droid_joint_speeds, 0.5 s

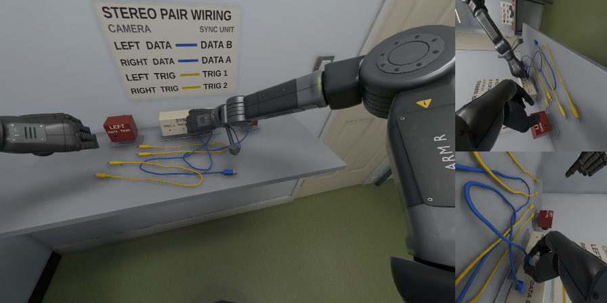R joints 128 22 -138 89 67 0 -4, 651 -46 55, 77 2 -64, 0 100 3, 3, tips 16 34 123, 16 59 124, 7 45 63, -10 44 55, -22 42 51. L joints 87 69 -59 114 98 -56 -60, 513 236 133, 71 0 -70, -1 100 -1, 10, tips 15 -29 124, 15 -65 125, 6 -44 74, -10 -40 66, -22 -39 60. Torso joints 230. Base. Camera 128 -20 396, 73 -20 -65, -24 -97 3

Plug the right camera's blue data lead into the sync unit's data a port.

[-0.01, 0.01, 0.01, 0.00, -0.01, -0.01, -0.01, 1.00, 0.003, 0.022, -0.014, 0.004, -0.021, -0.014, 0.000, 0.000, 0.000, 0.000, 0.000, 0.000, 0.000, 0.000, 0.000, 0.00, 0.00, 0.00, 0.00, 0.00, 0.00, 0.00, 0.89, 0.000, 0.000, 0.000, 0.000, 0.000, 0.000, 0.000, 0.000, 0.000, 0.000, 0.000, 0.000, 0.000, 0.000, 0.000, 0.000, 0.000, 0.000, 0.000]
